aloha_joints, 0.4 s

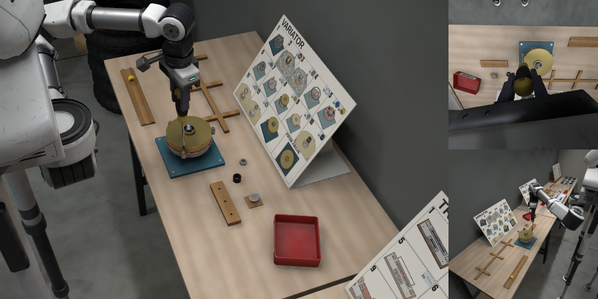R joints -96 104 66 129 64 99 -52, 532 153 1096, 0 0 -100, -23 97 0, 31. Torso joints 668. Base. Camera 248 -831 1982, 26 64 -72, 93 -36 3
[-1.676, 1.811, 1.150, 2.260, 1.116, 1.726, -0.909, 0.28, 0.668, 0.000, 0.000, 0.000]

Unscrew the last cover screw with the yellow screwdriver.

[-1.670, 1.801, 1.155, 2.250, 1.127, 1.733, 0.048, 0.00, 0.669, 0.000, 0.000, 0.000]
